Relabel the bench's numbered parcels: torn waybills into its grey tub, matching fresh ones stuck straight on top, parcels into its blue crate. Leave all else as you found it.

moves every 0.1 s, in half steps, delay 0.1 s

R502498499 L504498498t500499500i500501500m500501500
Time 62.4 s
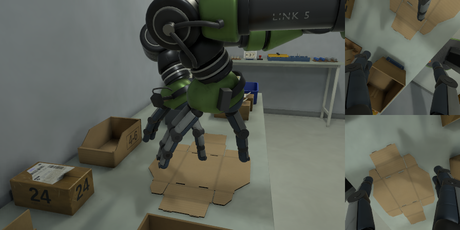C518 R500562391489599498417492555126t500425646i512574647m488574647e577489404 L514551354489599510597508521126t500575645i512426647m488426647e584482316

L503498496t500491500i500509500m500509500
L501496493501500502500t500488500i500512500m500512500
L496494487501500506500t500489500i500511500m500511500
L495492480503500510500t500489500i500511500m500511500
L489488470504500512500t500489500i500511500m500511500
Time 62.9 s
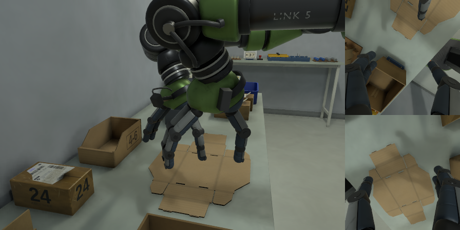C518 R500562391489599498417492555126t500425646i512574647m488574647e577489404 L513551353489599510597509521109t500564646i512438647m488438647e584482315

L484486459503502516500t500489500i500511500m500511500
L478482451504502518500t500489500i500511500m500511500
L476482447504502518500t500489500i500511500m500511500
R502494490499500503500 L475480445504504518500t500489500i500511500m500511500
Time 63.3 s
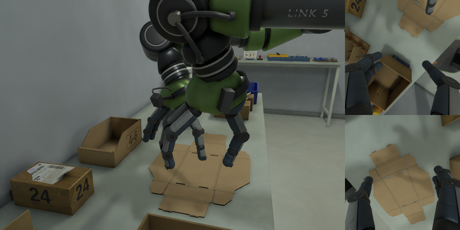C518 R500562391489599498417492555126t500425646i512574647m488574647e577489404 L511549347480597512596517521083t500551646i512451647m488451647e587485311

R497488477496502506500 L475480445503504519500t500489500i500511500m500511500
R490478453494504514500 L475478445502504517500t500489500i500512500m500512500
R483466430488508521500 L475480445503504516500t500488500i500512500m500512500
R475454403484510530500 L475480445503504514500t500492498i500506499m500506499
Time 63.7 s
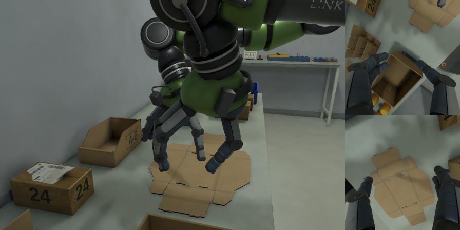C518 R499560388486599496418491556126t500425646i512574647m488574647e578489403 L506545338471594515595526519056t500537646i512464647m488464647e590488307

R466442376478512537500 L475480445503506514500t500497500i500503500m500503500
R462434360475514544500 L475480445502506513500t500493498i500506499m500506499
R459430353474514546500 L474480444502506513500t500485496i500512497m500512497
R462434360475514544500 L475480445502504513500t500496499i500503499m500503499
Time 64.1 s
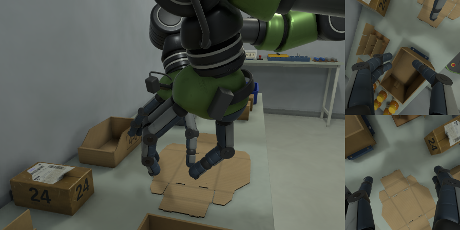C518 R493552369466593487424481563126t500425646i512574647m488574647e585493399 L501542329464591518593534517041t500529645i512471647m488471647e590489303

R466442376477512538500 L473480446503504514500t500505502i500497501m500497501
R475456403481508529500 L473480446503504514500
R482468431486506522500 L473480446503504516500
R490478456492504515500 L476480452503504514500
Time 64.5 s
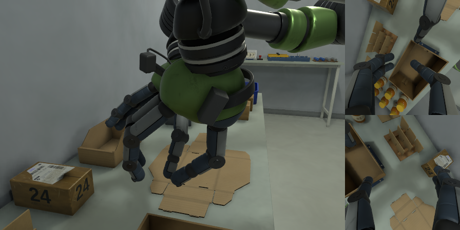C518 R486542347445581479435474571126t500425646i512574647m488574647e589494395 L496539320457588520590540515036t500527645i512474646m488474646e590489300

L481484458502504513500t500501500
R501494493497500504500 L486486467503502510500
L490490476502502508500
hold
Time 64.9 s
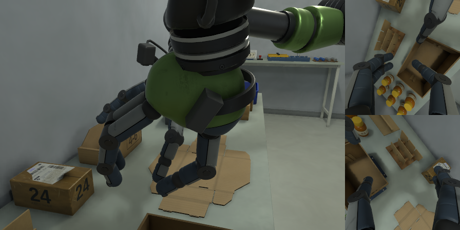C518 R485539342440577478438473573126t500425646i512574647m488574647e590495394 L492536312451584523587547513039t500529646i512473647m488473647e590489296

L499496494
R503500501
hold
hold
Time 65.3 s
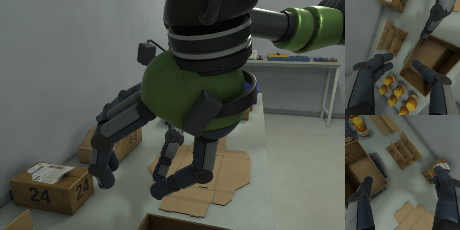C518 R485539342440577477437473573126t500425646i512574647m488574647e590495394 L491536311450583523587548513040t500529646i512472647m488472647e590489295

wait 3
R503498501 L503498501
R504496500 L504496503
hold
hold
R503498501
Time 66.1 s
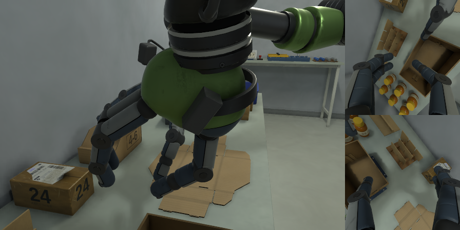C518 R485539342440577477437473573126t500425646i512574647m488574647e590495394 L491535311450583523587548513040t500529646i512472647m488472647e590489296

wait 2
B501500499
B506500492
B516501479
B527502465
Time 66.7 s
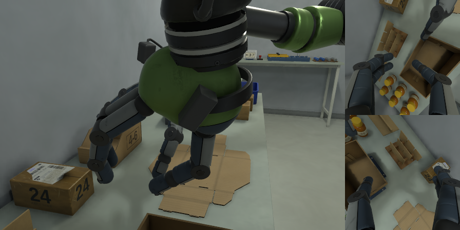C518 R484538344439576478439473574126t500425646i512574647m488574647e590495394 L490535313450583524587549512040t500529646i512472647m488472647e589489296

L494504501 B536502454
B543502445
B548501439
B550501436
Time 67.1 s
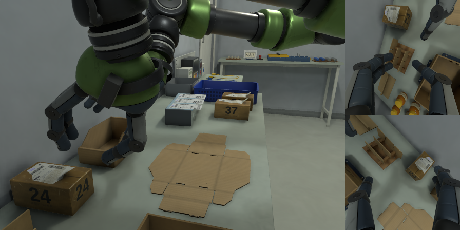C518 R468539365437577487450473582126t500425646i512574647m488574647e581494400 L469536334454583531588548500040t500529646i512472647m488472647e568488302

B548501437
B544502442
B538501450
B530501460
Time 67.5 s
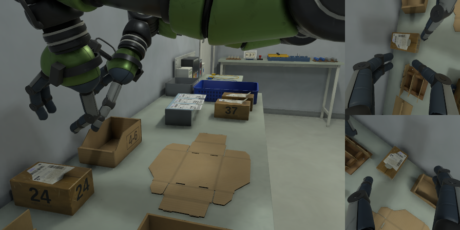C518 R453539396436577498465473590126t500425646i512574647m488574647e571495409 L449536365460583538586548484040t500529646i512472647m488472647e541489316

B520501473
B509501487
hold
hold
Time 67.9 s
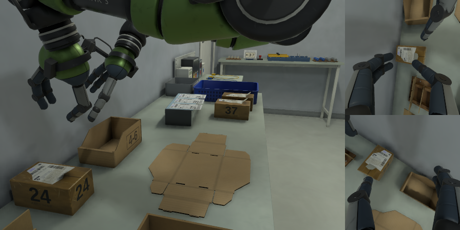C518 R450539409436577502471473592126t500425646i512574647m488574647e568495415 L443536378463584541585548478040t500529646i512472647m488472647e529489324

hold
hold
hold
hold
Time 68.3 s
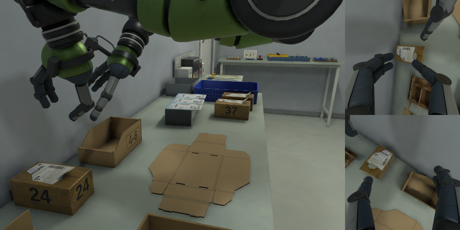C518 R451538408436576502471473592126t500425646i512574647m488574647e568495415 L444535377463583541585548479040t500529646i512472647m488472647e529489324

hold
hold
hold
hold
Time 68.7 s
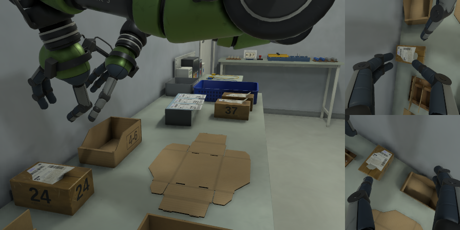C518 R450539408436577502471473592126t500425646i512574647m488574647e567495415 L443535377463583541585548479040t500529646i512472647m488472647e529489324

hold
hold
R495516503 L503518501
R487536506 L503542501
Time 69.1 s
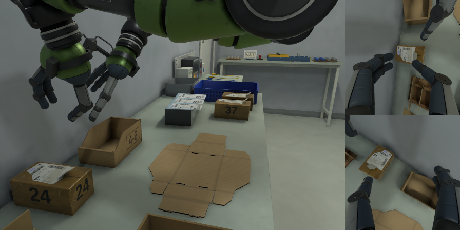C518 R450539408436577502471473592126t500425646i512574647m488574647e567495415 L444535377463583541585548479040t500529646i512472647m488472647e529489324

R478562511 L505578502
R471578514 L505600502
R470574512 L505598502
R478558511 L504578500
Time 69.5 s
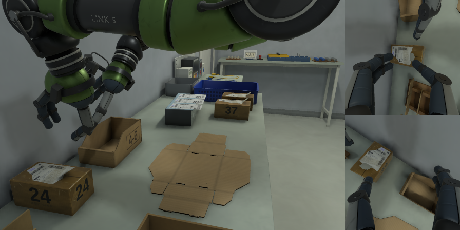C518 R446550410436577502471473592126t500425646i512574647m488574647e564493415 L444549377463583541585548479040t500529646i512472647m488472647e529489324

R489532505 L504546500
hold
hold
hold
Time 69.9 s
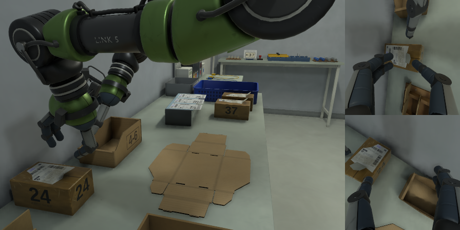C518 R444556411436577502471473592126t500425646i512574647m488574647e559491416 L444557378463583541585548479040t500529646i512472647m488472647e529489325

hold
hold
hold
hold
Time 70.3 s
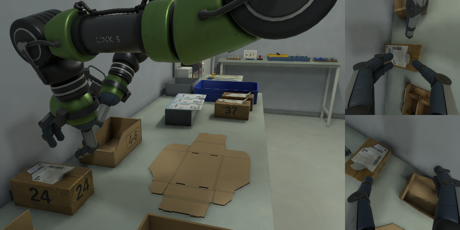C518 R444555411436577502471473592126t500425646i512574647m488574647e559490416 L444557378463583541585548479040t500529646i512472647m488472647e529489325

L500498500
hold
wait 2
R496508487 L502516499t500495500i500504500m500504500
R488520475 L504536498500498500500i500505500m500505500
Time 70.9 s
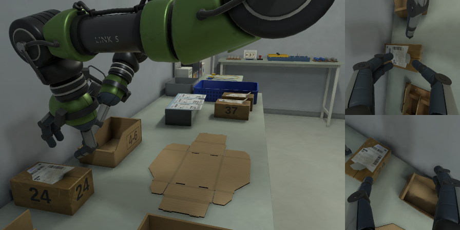C518 R444555411436577502471473592126t500425646i512574647m488574647e559491416 L444557378463583541585548479040t500529646i512472647m488472647e529489325

R481534462500498500500 L504552498t500495500i500505500m500505500
R479542461 L504554498t500495500i500505500m500505500
R486546467 L502546499t500495500i500505500m500505500
R493544477 L500536500t500495500i500505500m500505500
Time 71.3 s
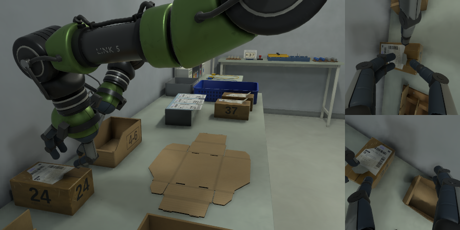C518 R441560406436577502470473592126t500425646i512574647m488574647e555488415 L444564378463583541585548479028t500523646i512478647m488478647e528488325

R500544487 L494526501t500495500i500505500m500505500
R502542495 L487516504t500495500i500505500m500505500
R502530499 L482508504t500495500i500505500m500505500
L482504504t500495500i500505500m500505500
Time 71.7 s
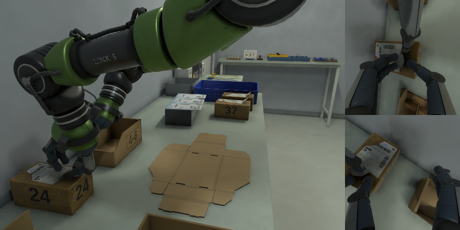C518 R439568403435576501470473592126t500425645i512574647m488574647e549484414 L443570378463583541585548479016t500517646i512484647m488484647e524485327

L482502504t500495500i500505500m500505500
L482500504t500499500i500505500m500505500
Li500505500m500505500
Lt500499499i500505500m500505500
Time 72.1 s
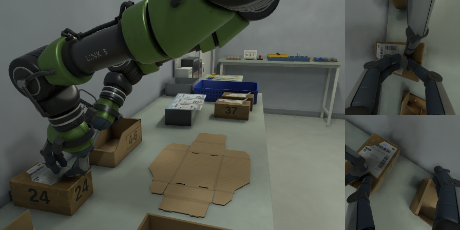C518 R439568403436577499470476592126t500424645i512574647m488574647e546482415 L440571379463583541585548479008t500515647i512489647m488489647e519481329

Rt500502501 Li500505500m500505500
Lt500490496i500504498m500504498
Lt500480491i500510494m500510494
Lt500472485i500516490m500516490
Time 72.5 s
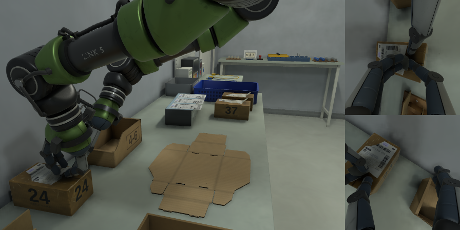C518 R439568403436577499470476592126t500424645i512574647m488574647e546482415 L440570379463583541585548479003t500515646i512495646m488495646e518480329

Rt500502501 Lt500475486i500515491m500517490
L497496499
L496484500
L491470500
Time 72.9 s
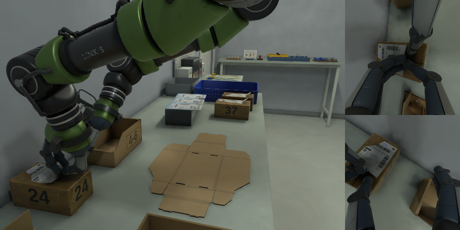C518 R439568403436577499470477592126t500424645i512574647m488574647e546482415 L439570379463583541585548479000t500509643i512498644m488497644e518480329

Rt500503501 L481460503i500515492
L476458505
L476452505501500502500t500479488i500518490
L480450505
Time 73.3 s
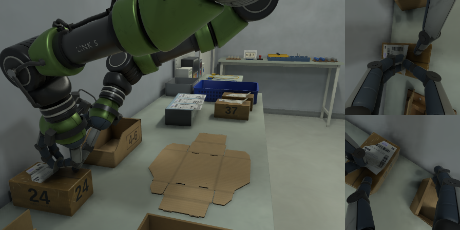C518 R439568403436577498469477592126t500423645i512574647m488574647e546482415 L437566379463584541585548479000t500508643i512495645m488497644e517479329

Rt500505503 L478452504i500521488
Rt500505502 L477470503
L467478505
Rt500505502 L465480506
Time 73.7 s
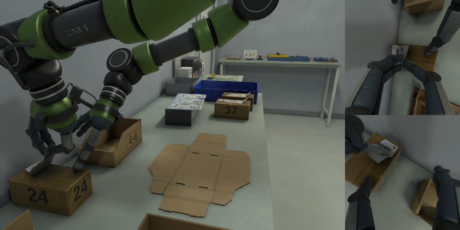C518 R439568403436577498470477592126t500424645i512574647m488574647e546482415 L433559381462583541585549480000t500507643i512496645m488497645e515477330

L467478505
L475470503
L485462501
R506508499t500506503 L497460499t500481490i500520488m500517490
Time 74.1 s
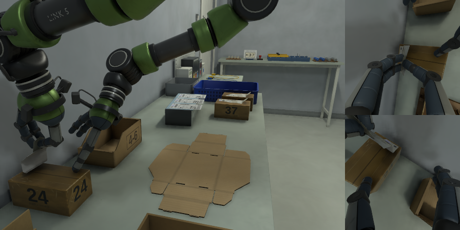C518 R439569403436577498469477592126t500424645i512574647m488574647e546482415 L427555382462583541585549480000t500507643i512496645m488496645e508470332

R506484504 L504452498
R507456510 L508450498
R512428525 L511450499
R519414533t500499499 L514454497
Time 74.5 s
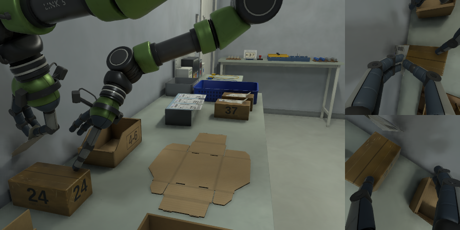C518 R440567403436577500470475592126t500428647i512574647m488574647e549484415 L426548382462583541585549479000t500507643i512496645m488496645e511473331

R521436530t500496498 L514468497
hold
R505488506 L504494500
hold
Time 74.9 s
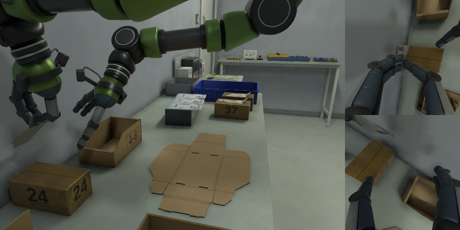C518 R442555408436577501470473591126t500426646i512574647m488574647e557489415 L428542382462583541585549479000t500508643i512496645m488496645e514476330

hold
hold
L504498498
hold
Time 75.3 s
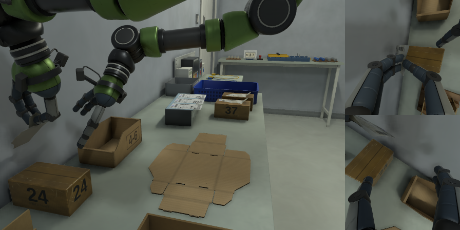C518 R442555408436577502470473591126t500425646i512574647m488574647e557489415 L427542382462583541585549479000t500508643i512496645m488496645e514476330

L507498496
hold
Lt500481491i500520487m500518490
hold
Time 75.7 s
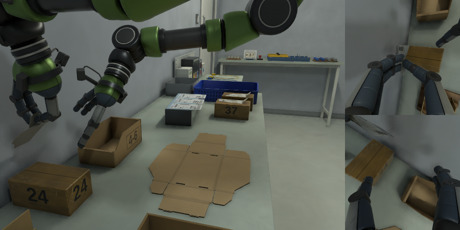C518 R442555408436577502470473591126t500425646i512574647m488574647e557489415 L428542381462583541585549479000t500508643i512496645m488496645e514477330

hold
hold
R515498495500498500500
R528496489499496498500 L504498500
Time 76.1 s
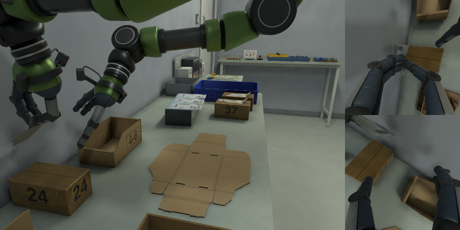C518 R442555408436577502470473591126t500425646i512574647m488574647e557489415 L428542381462583541585549479000t500508643i512497644m488496645e514477330

R551494477499490498500 L510498497500498500500
R573490466500484496500 L519498493500494500500
R602490454499478494500 L536498487501488502500
R622486444498474492500 L550496480500482504500
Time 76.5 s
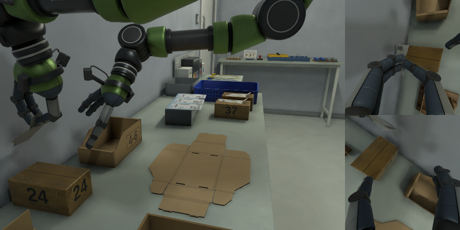C518 R448555405437577498465474590126t500425646i512574647m488574647e564493415 L429542381462583540585549480000t500508643i512497644m488496645e515478329

R637484439498472492500 L571498472500476504500
R644484436498470492500 L584498467500470504500
R644484436500468491500 L593500463500468504500
R643486434500468491500 L593500463501468506500
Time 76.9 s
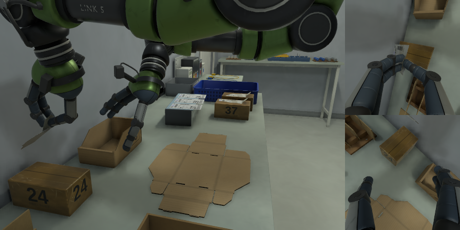C518 R470552395441580488451476584126t500425646i512574647m488574647e581499412 L439542377455582535586550491000t500508643i512497644m488496645e528488325

R643486434500468491500 L580500467502472504500
R643486434497470490500 L559500475502478504500
R642486435497470490500 L534498488
R636486437497470490500
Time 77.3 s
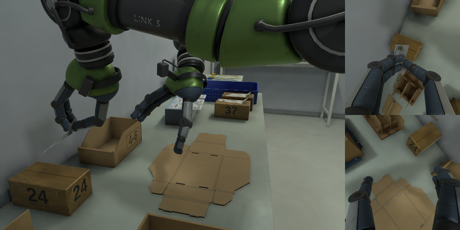C518 R495550384448583478435479573126t500425646i512574647m488574647e598502411 L452542371448581527585553506000t500508643i512497644m488496645e545497319

R622488444498472492500
R606488452499476494500 L502500499
R580492463499482494500
R556494474500488496500
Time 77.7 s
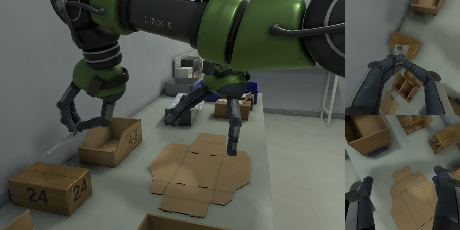C518 R516548374456585470423482562126t500425646i512574647m488574647e612502412 L454542371447581526584553508000t500508643i512497644m488496645e547497318

R532496484
Lt500482491i500520487m500519489
hold
R502500499
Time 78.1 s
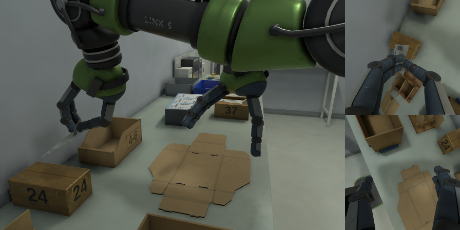C518 R523547370460586468420484558126t500425646i512574647m488574647e617502413 L454542370447581526584553508000t500508643i512497644m488496645e547497318

hold
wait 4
L500500500
hold
hold
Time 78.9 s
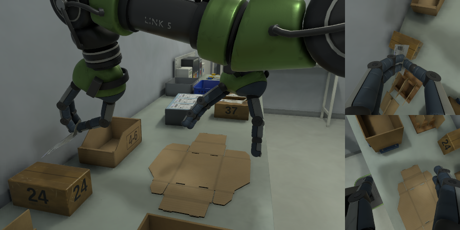C518 R523547370460586468420484558126t500425646i512574647m488574647e617502413 L454542370447581526584553508000t500508643i512497644m488496645e547497318

hold
hold
B501497499
B501493498
B502487497
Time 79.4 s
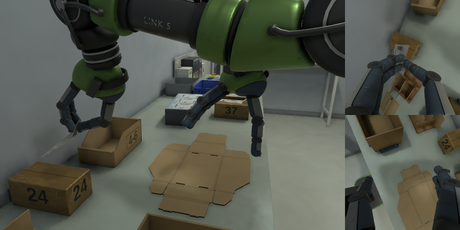C518 R523547371460586468420484558126t500425646i512574647m488574647e617502414 L454542371447581526584553508000t500508643i512497644m488496645e546497319

R503500505498498501500 B503482496
B505476494
B505472493
B506467492
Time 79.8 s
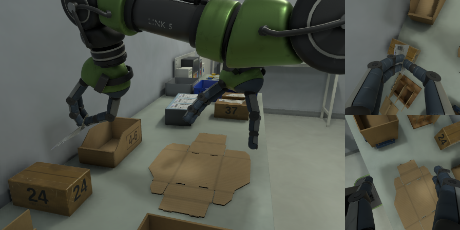C518 R524547380459586468420484558126t500425646i512574647m488574647e618502420 L455542382447581527585553507000t500508643i512497644m488496645e547497326

R503498501 B507462490
B508457489
L504498503 B508453488
B509449487
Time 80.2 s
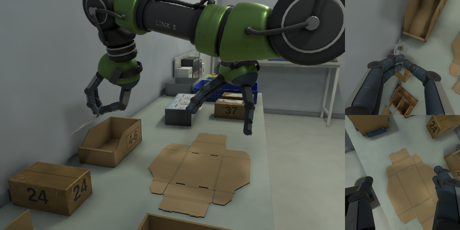C518 R527547399458586469422484561126t500425646i512574647m488574647e622502436 L457542402448581529585553504000t500508643i512497644m488496645e548497344

B509445486
B510442486
Lt500483492i500521486m500520488 B511439485
B511436484
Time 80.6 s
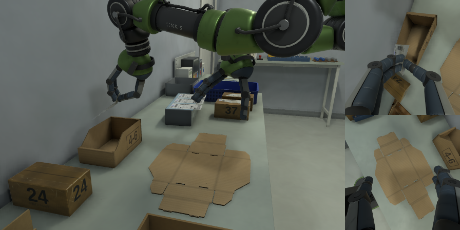C518 R532547426457585471425484564126t500425646i512574647m488574647e628502458 L463542433449581531585553501000t500508643i512497644m488496645e550497369

B511433483
B512431482
B512429482
B512428482
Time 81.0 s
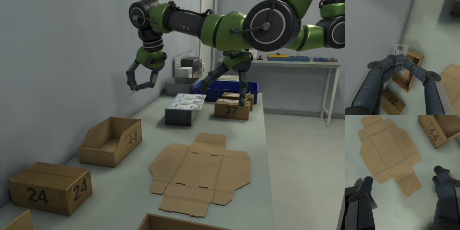C518 R539547459456585473428484567126t500425646i512574647m488574647e636502485 L470542468451581533585553497000t500508643i512497644m488496645e555497400

B512427482
B513427481
B513426481
B513426481
